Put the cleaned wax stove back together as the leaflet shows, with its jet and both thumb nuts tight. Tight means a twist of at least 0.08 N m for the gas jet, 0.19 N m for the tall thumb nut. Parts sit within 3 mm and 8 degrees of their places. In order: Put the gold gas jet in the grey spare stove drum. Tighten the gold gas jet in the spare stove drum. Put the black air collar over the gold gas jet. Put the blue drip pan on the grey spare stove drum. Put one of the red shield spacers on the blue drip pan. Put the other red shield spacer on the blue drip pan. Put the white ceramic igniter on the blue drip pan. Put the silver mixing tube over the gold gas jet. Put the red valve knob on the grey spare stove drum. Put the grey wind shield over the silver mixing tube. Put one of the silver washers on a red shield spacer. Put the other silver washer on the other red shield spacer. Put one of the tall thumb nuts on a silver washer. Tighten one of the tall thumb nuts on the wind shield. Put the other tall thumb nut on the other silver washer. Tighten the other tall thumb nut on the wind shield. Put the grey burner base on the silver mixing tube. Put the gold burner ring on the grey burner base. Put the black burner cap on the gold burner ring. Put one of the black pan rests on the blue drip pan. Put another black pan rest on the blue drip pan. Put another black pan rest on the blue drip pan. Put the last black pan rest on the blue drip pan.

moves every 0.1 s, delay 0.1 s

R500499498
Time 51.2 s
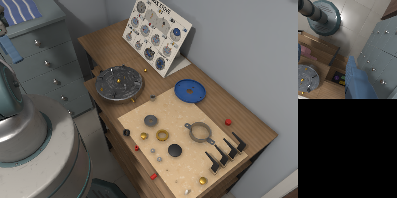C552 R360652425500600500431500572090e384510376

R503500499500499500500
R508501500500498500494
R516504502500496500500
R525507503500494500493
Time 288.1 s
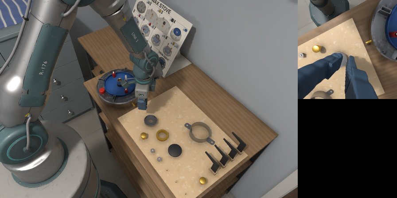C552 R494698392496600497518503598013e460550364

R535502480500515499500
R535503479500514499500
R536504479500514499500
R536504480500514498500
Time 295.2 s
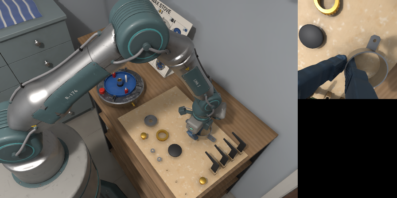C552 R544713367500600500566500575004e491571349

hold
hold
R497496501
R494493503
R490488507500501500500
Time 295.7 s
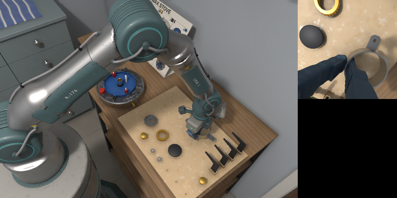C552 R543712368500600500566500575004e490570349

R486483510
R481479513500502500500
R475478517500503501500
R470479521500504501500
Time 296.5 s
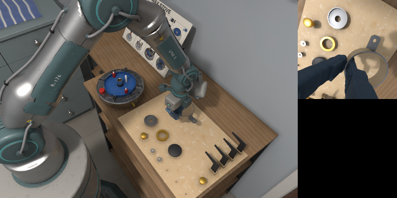C552 R521698384500600499573501568004e472556357

R457489529500505501500
R458489529500504501500
R459490528500504500500
R459491528501504500500
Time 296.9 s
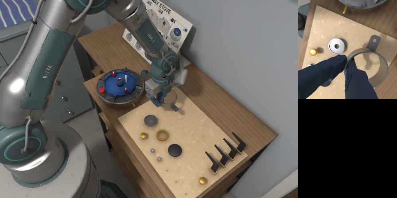C552 R503693397500600499578501563004e461550363

R458492529501503500500
R458495529501502500500
R459497529500502500500
R459498528
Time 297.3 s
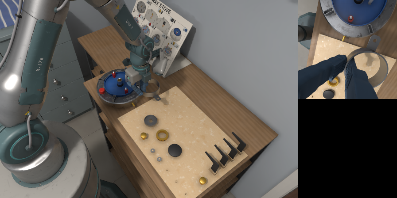C552 R485691409501600499580500560004e450548369

R458499527501501501500
R458500525
R460501524501501500500
R464502523501501500500
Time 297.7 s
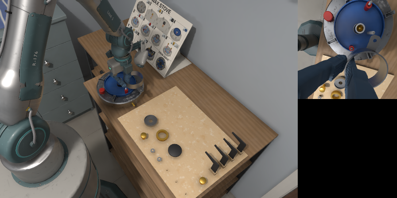C552 R467692421501600499581500558004e441548376

R468503522
R474504519
R480505515
R488506510
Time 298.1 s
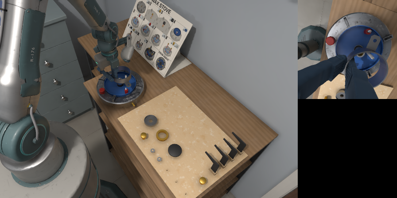C552 R456694429501600499581500558004e435550381

R493506506501500500500
R496504502
R497501501501500500500
hold
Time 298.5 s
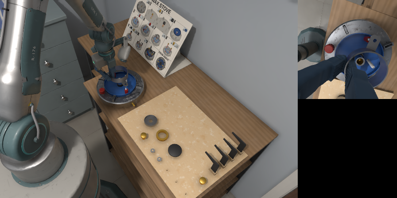C552 R453696431501600500581499558004e435551384

hold
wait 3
R501499497
hold
R501498498
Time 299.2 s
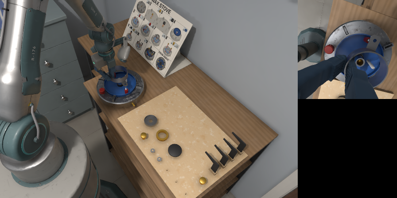C552 R453697431501600500581499558004e435551384

hold
hold
R500501499
R500503498
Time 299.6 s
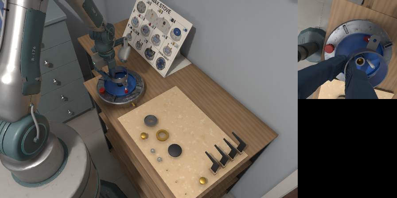C552 R454696431501600500581499558004e435551384

R500506498
R499508498501500499500
R500507498
R500504498
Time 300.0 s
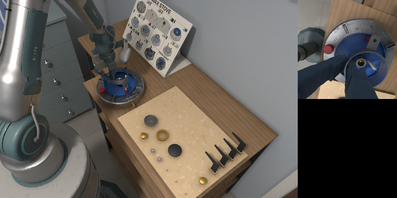C552 R454700431501600501581498558004e435553386

hold
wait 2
R500499499
R501500499
R501502499
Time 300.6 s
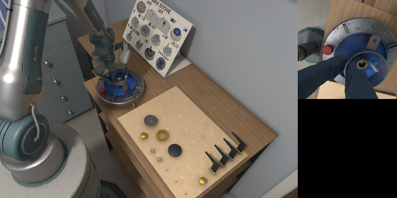C552 R454701431502600501581498558004e436554386

R500504499
R499506499
R499506499
R500505499
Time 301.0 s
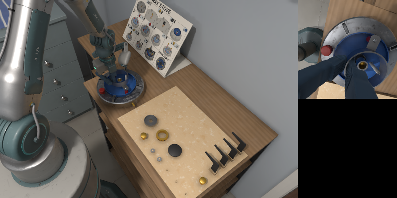C552 R454704431501600501581498558004e436555388

R500503499
hold
hold
hold
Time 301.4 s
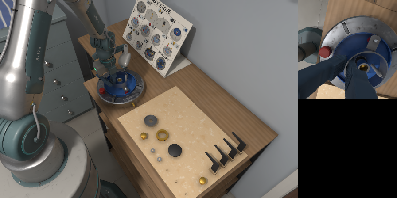C552 R454705431502600501581498558004e437556389

R500499499500500501514
R500499499500500501508
hold
hold
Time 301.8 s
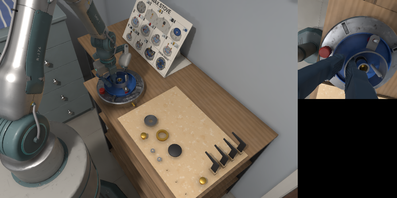C552 R454705431501600501581499558015e437556389

hold
R501498499
hold
R502498500
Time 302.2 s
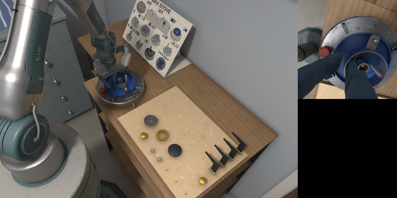C552 R454705431501600501581499558014e437556389

R501497500
R501495499
R500491498
R500486497
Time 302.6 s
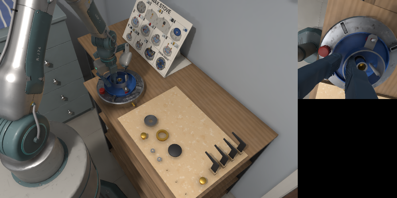C552 R454703431501600501581499558014e437555388

R500480497
R500477497
R502477495500497500500
R504479491499493500500
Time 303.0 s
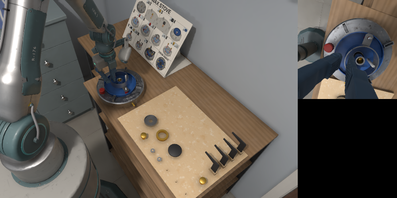C552 R455695430501600501580499560014e435550382

R505485490499493500500
R503492494
hold
hold
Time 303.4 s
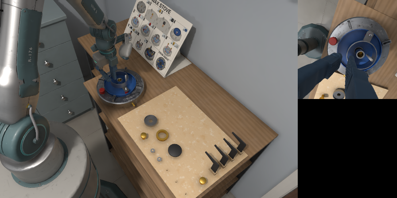C552 R456691428501600500577499564014e435547378

hold
R504496489500493501510
R509493479500486501500
R512494474501483501500
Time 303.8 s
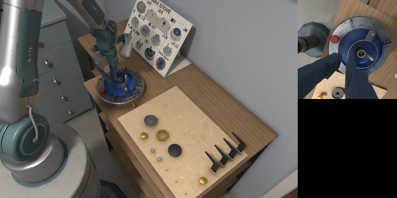C552 R458690424500600500570500572018e436546376

R512497474501482500500
R512500475500482500500
R512501475500482500500
R513501474501482500500
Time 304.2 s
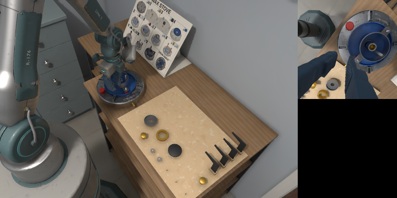C552 R463690414499600501548500588024e439544370

R513500474501482500500
R512500475501482499500
R511501475501482499500
R512501475501482500500
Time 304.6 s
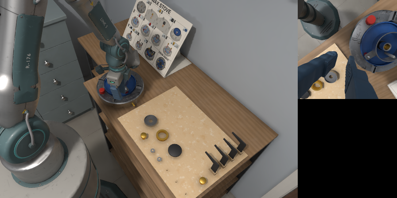C552 R469690403499600503522497597024e443542365

R513500474500482500500
R513499474500482500500
R512500474501482500500
R513501475501482499500
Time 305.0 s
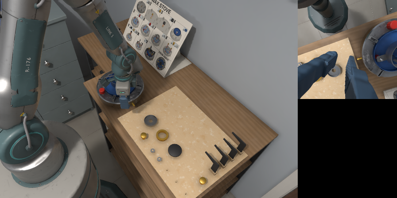C552 R474691392497600504495496600024e447541359

R512501475500482499500
R512501475500482500500
R512501475501482500500
R511501474501482500500
